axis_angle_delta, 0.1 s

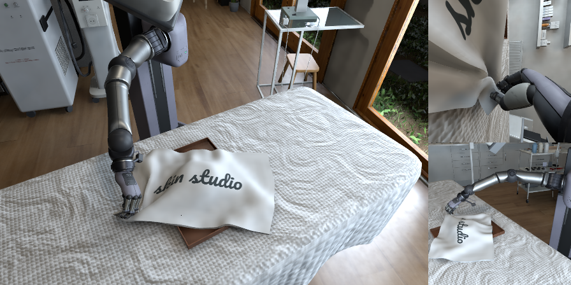R 448 -744 39, -8 -55 -83, 97 -23 6, 0, tips 16 38 102, 17 51 105, 2 51 105, -10 46 101. Camera 905 -1013 727, -38 64 -67, 86 51 0

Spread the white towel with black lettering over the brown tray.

position: 0.0 0.1 -2.1; rotation: -0.98 0.18 0.01 0.4; gripper: 0.0; thumb: 0.1 2.4 -1.4; index: 0.0 -2.0 -0.8; middle: 0.2 -0.9 -0.4; ring: -0.1 0.0 0.0
